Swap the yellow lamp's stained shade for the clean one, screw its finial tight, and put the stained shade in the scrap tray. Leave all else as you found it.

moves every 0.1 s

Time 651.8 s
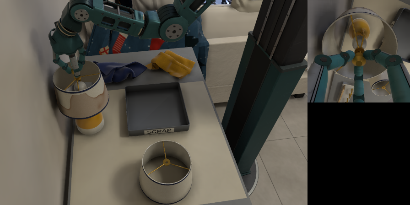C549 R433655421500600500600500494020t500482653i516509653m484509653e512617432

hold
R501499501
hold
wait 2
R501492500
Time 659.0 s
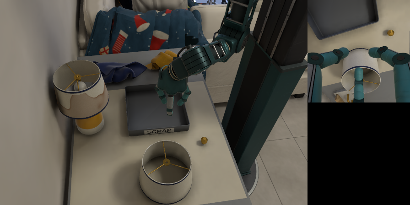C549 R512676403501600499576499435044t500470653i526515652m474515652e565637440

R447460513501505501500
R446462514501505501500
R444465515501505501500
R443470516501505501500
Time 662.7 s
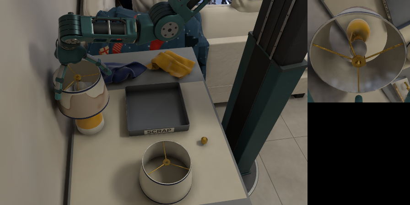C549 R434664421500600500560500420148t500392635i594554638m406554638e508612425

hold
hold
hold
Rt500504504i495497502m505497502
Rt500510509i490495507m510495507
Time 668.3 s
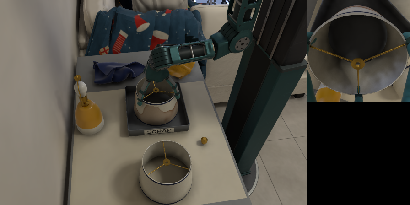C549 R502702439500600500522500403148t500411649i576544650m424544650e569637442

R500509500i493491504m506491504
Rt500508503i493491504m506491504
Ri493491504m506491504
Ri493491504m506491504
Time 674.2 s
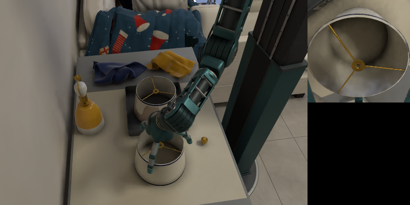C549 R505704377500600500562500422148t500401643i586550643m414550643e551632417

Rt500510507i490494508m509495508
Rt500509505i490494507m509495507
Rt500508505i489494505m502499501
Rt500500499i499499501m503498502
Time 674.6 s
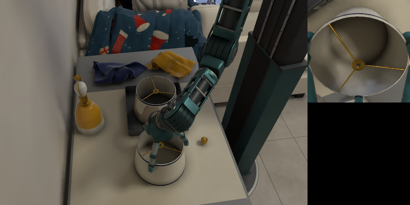C549 R505704377500600500562500422148t500410650i577545650m420546649e551632418

Ri495497502m508495504
Rt500504500i492495503m514492506
Rt500507502i487492505m516491506
hold
Rm512493505
hold
Rm511493505
R500499500i490493504m511492505
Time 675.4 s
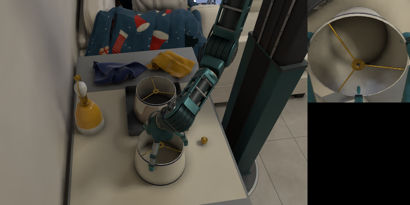C549 R505704377500600500562500422148t500411649i575544650m423544649e551632418

R499491501i490493504m511492505
R496482500
R486473497
R475468494t500507503i490493504m511492505
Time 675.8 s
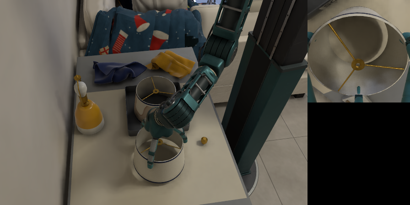C549 R503698377500600500562500422148t500411649i575543650m423544649e550632418

R462464491i491493504m511492505
R454462490i491493504m510492505
R448461490i491493505m510492505
R446460491i491493505m510492505
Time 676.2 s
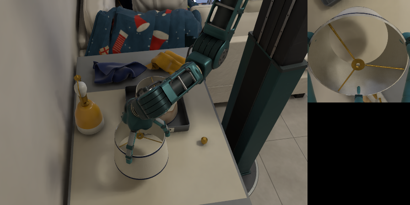C549 R485683373500600500562500422148t500411649i576544650m423544649e539626410

R446457492i491492504m510492504
R449454494i490492504m510492505
R451452498i491492504m510492505
R453449502500501501500i491492504m510492505
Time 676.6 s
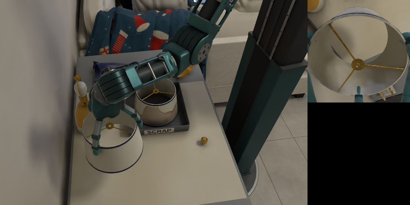C549 R464665371500600500562500422148t500411649i575543650m423544649e523613402

R460445508i491492504m510491505
R467443514i492492504m510491505
R474445525i492492504m509491505
R479450536500501500500t500508503i492492504m509491505
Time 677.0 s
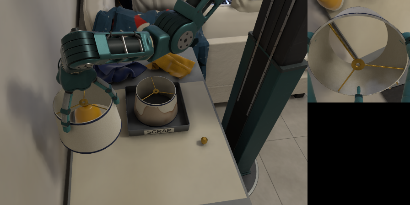C549 R449642376500600500562500421148t500411649i575544650m423544650e511603401

R484459547i492492504m509491505
R487467553i492492504m509491505
R488478559500501500500i492492504m509491505
R488488562i492492504m509491504
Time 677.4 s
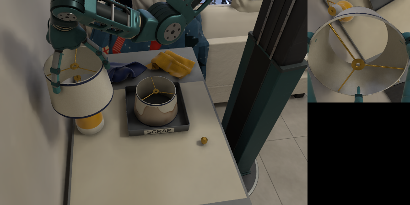C549 R444628397500600500561500421148t500411649i575544650m423545650e505603410

R486498560i492492504m509491504
R485503553i492492504m509491504
R487505540i492492504m508491504
R492506527501501501500t500509503i493492504m508491504
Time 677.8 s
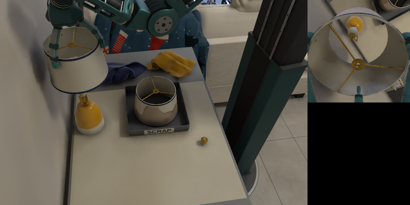C549 R438628419500600499560499420148t500411649i575544650m423544649e502605422

R497504513i493491504m508491504
Ri493491504m508491504
R500499499500500500500i492491504m508491504
Ri493491504m508491504
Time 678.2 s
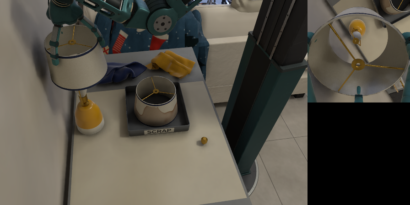C549 R437630422500600500560500420148t500412649i576544650m423544649e503606424

Ri493491504m508491504
R500501500i493491503m508491504
R499508499t500509503i493491503m507491504
R498517497i493491503m507491504
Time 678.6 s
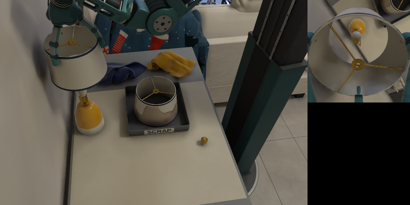C549 R437631422500600500560500420148t500412649i575544650m423544649e503606424

R496530497i493491504m507491504
R495540497i494491504m507491504
R496546498i494491504m507491504
R496543498i493491504m507491504
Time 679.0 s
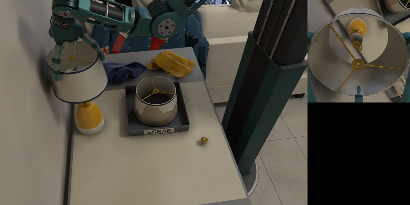C549 R435646421500600500560500420148t500412649i576544650m423544649e506609424

R498534499i493491504m507491504
R499523500i494491504m507491504
R500511500i494491504m507491504
R501504500i494491503m507491504
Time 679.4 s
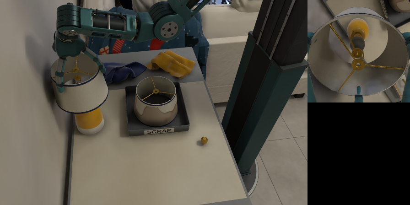C549 R434657421500600500560500420148t500412649i576544650m423544649e507611425

Ri494491503m507492504
Ri494491503m506492504
R500500501i494491504m506491504
R499502501i494491504m507491504
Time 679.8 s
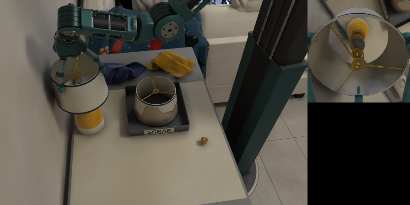C549 R434657421500600500560500420148t500412649i576544650m423545649e508611425

R499504501i494491504m507491504
R499504502t500509503i494491503m507491504
R499505502i494491503m507491504
R499505502i494491503m507491504
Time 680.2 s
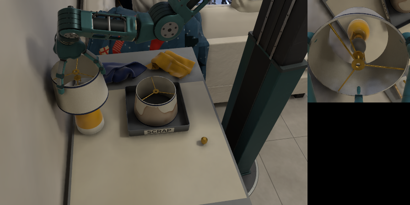C549 R434659422500600500560500420148t500412649i575544650m423545649e508611425

R500505501i494491504m507491504
R500504500i494491504m507491504
R500505500i494491504m507491504
R500505500i494491504m506491504
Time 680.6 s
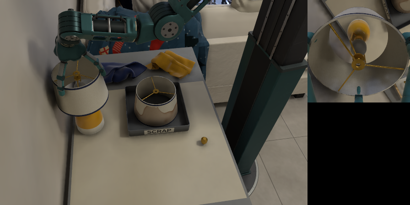C549 R434661422500600500560500420148t500412649i576544650m423545649e508612425

R500505500i494491503m506491504
R501505500i494491503m507491504
R501505500i494491503m507491504
R501506500i494491504m507491504
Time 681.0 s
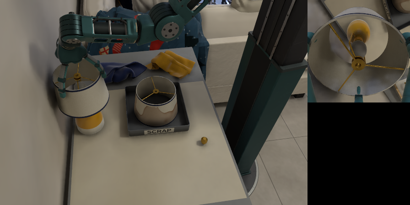C549 R434664422500600500560500420148t500412649i575544650m423545649e508612425

R500505500i494491504m507491504
R500505500i494491504m507491504
R500504500i494491504m507491504
Ri494491504m507491504
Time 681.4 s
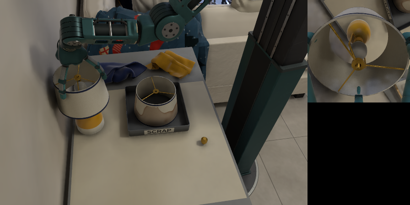C549 R434665422499600500560500420148t500412649i576544650m423545649e508612425

Ri494491504m507491504
Ri494491504m507491504
Ri493491503m507491504
Rt500507503i495493503m505494503
Rt500502501i498498501m502498501
R500502500t500499500i501500500m499500500
Rt500499499i501501499m499501499
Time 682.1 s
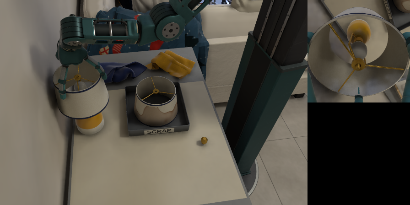C549 R434665422499600500560500420148t500410649i577545649m421545648e508612425

R500501500t500498499i502501499m499501499
Rt500498498i502501498m499501498
R500500500t500493495i505503496m495503496
R500499500t500491494i508505494m491505494
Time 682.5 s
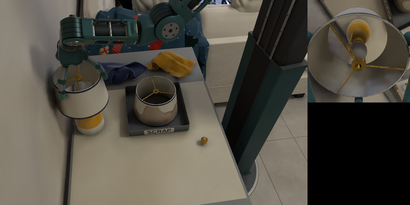C549 R434665422500600500560500420148t500406645i580546647m419547646e508612425

R501497500m493504495
R501489500
R501480499m499500499
R499470499
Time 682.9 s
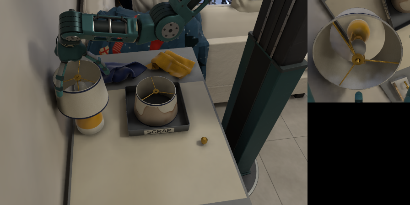C549 R434660421499600500560500420148t500400642i586550643m413550642e508612425

R499468499
R499479500
R500493500
R500499500
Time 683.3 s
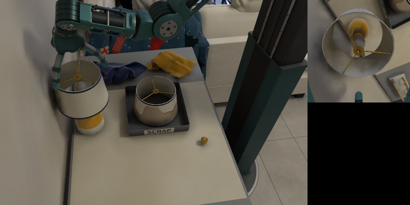C549 R434653421500600500560500420148t500400642i586550643m413550642e507610425

hold
R501499501t500502502i497499502m502499502
R509495504t500508506i493496506m507496506
R519490508t500511508i490494508m510494508
R534485514t500511508i490494508m511494508
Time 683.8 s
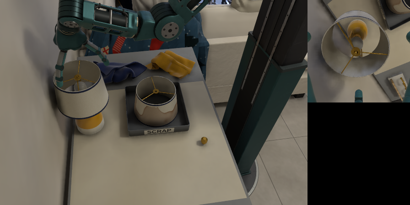C549 R437650423499600500560500420148t500406647i581547647m418547646e509613426

R546483516500500499500t500509505i489493505m511494506
R557489512t500509503i488493503m511494504
R562499505t500508501i489494501m510494502
R563513496t500506500i490494500m510494500
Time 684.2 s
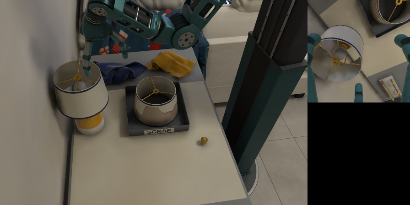C549 R459646428499600500560500420142t500418652i567539653m431540653e523624429

R561524490t500504500i490494500m510494500
R559531486t500505500i490494500m510494500
R558535484t500510500i490494500m510494500
R556538482t500510500i490494500m510494500
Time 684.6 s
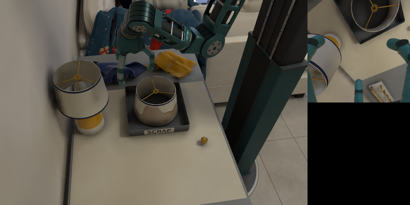C549 R483657422500600500560500420119t500426653i555532652m443533653e545634432

R555540481t500510500i490494500m510494500
R553540480t500509500i490494500m510494500
R553540480t500509500i490494500m510494500
R552542481t500509500i490494500m510494500
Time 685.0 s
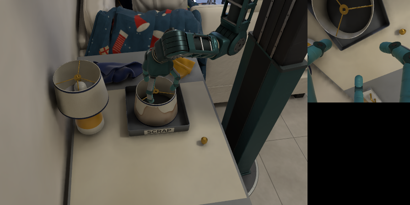C549 R505674414500600500560501420093t500438652i544525652m455526652e564637440

R550543482t500509500i490494500m510494500
R548544481t500510500i490494500m510494500
R547544480t500509500i490494500m510494500
R547545480t500512500i496497500m509495500
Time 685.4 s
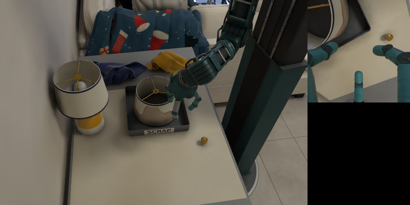C549 R525691407499600501560501420068t500450653i532519653m466519653e570636449

R547545481t500512500i496497500m505497500
R545544482t500512500i497498500m504498500
R539541484t500512500
R529532487t500507498i489494496m511493496
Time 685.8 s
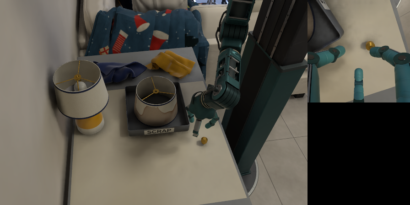C549 R543709400499600501560501420050t500464653i528516653m472516653e568636448

R519522491t500501500i499500500m501500500
R509512494t500503499i497498499m503498499
Rt500501501i505503502m495503502
R501500499i503502501
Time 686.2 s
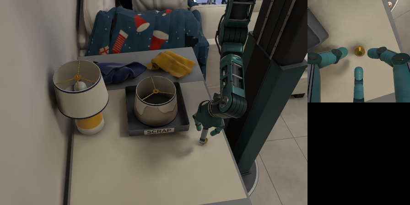C549 R548715398500600500560500420042t500468652i524514652m476514652e567637446

hold
R500501500
R500509499
R501518499
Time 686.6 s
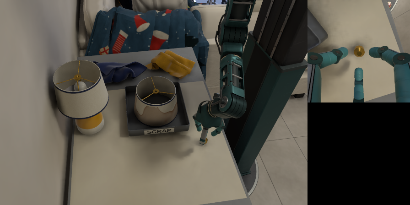C549 R548717397500600500560500420046t500468652i527515652m473516653e567637445

R502522499
R502520500
R501512500
hold
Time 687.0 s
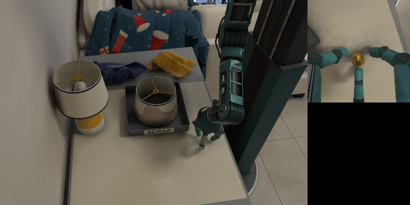C549 R549724397500600500560500420046t500468652i527515652m473516653e566637442

R500500500
hold
Rt500503500i498499500m503498500
Rt500505500i496498500m505497500
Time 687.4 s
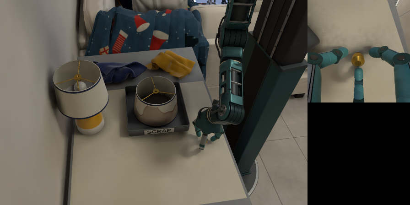C549 R549724397500600500560500420045t500469652i527515652m473515653e566637442

Rt500505500
Rt500505500i496498500m505497500
Rt500505500i496498500m505497500
Rt500505500i496498500m505497500
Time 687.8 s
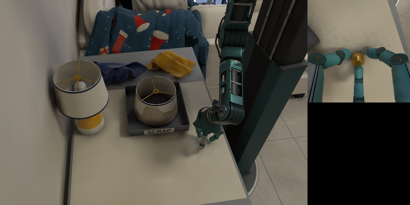C549 R549724397500600500560500420033t500475652i522513652m479512653e566637442

Rt500505500i496498500m505497500
Rt500505500i496498500m505497500
Rt500505500i496498500m501499500
Rt500499500i496498500
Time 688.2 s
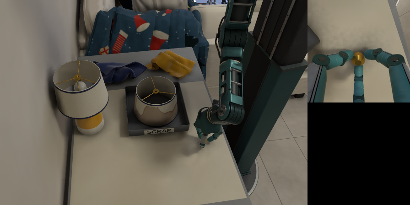C549 R549724397500600500560500420024t500480653i518510652m483510653e566637442

Rt500499499i496498500m500500499
Rt500502499i499500500m503498499
Rt500509497i494496496m509495496
Rt500512496i489494494m514492493
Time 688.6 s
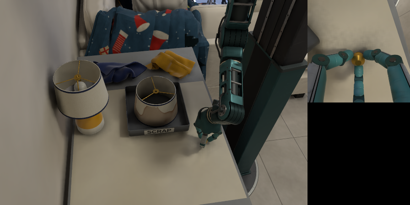C549 R549724397500600500560500420023t500480653i516509653m483510653e566637442

Ri488493493m514492493
R500499500i489494494
R498490499500499500500t500510496
R495479500500497500500i489494495
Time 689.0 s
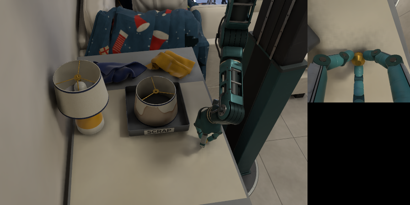C549 R549723397500600500560500420021t500481653i516509652m484510653e566637442

R483469502500493500500
R470463505500488500500
R457458506500483500500t500512495i488493494m515492493
R450456506500479501500t500513494i486492492m516491491
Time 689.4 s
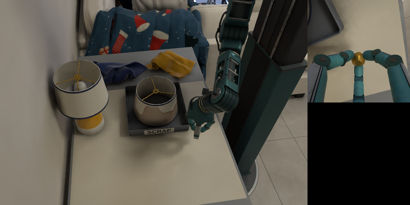C549 R538708399501600500572499431021t500481653i516509652m484509653e568636448

R446455506500478501500t500514493i484491491m518491490
R445456507500478501500m518491490
R445456509500478501500i485492492
R446455510500479502500t500514494i485492492m518491491
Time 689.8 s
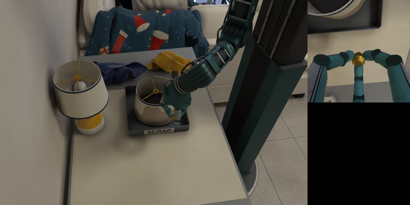C549 R516690402502600499590498456020t500482652i515509652m484509652e570636447

R447455511501481502500i485492492m518491490
R447456510500483501500i485492492m518491490
R447458511500486501500i485492492m518491491
R446458511500488501500i485492492m518491490
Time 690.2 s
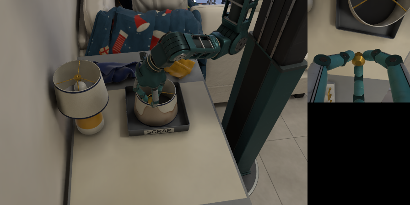C549 R494672406501600499598499479020t500482652i515509652m484509652e562637439

R447458512501490501500i485492492m518491490
R448457512501491501500i485492492m518491490
R447459514500493500500i485492492m518492490
R444462515500494500500i485492492m518492490
